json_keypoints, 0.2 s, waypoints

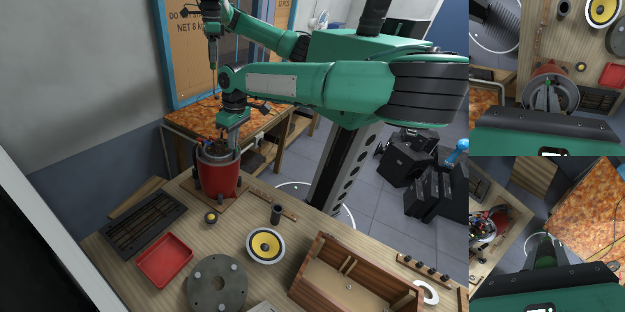R 499 -296 401, 0 0 -100, -26 -97 0, 29. L 571 27 222, 0 0 -100, 90 43 0, 3. Base. Camera 837 516 602, -39 -69 -61, -88 46 4
{"right": {"points": [499.4, -295.8, 521.1, 505.3, -272.6, 401.0, 492.8, -319.9, 401.2]}, "left": {"points": [571.1, 27.3, 341.9, 581.4, 32.4, 221.9, 560.7, 22.6, 221.9]}, "base": [0.0, 0.0, 0.000]}

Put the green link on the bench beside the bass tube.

{"right": {"points": [499.1, -295.6, 521.7, 501.3, -286.4, 401.6, 496.2, -305.7, 401.7]}, "left": {"points": [570.4, 27.8, 349.0, 579.7, 32.3, 229.0, 561.3, 23.5, 229.0]}, "base": [0.1, -0.1, 0.000]}
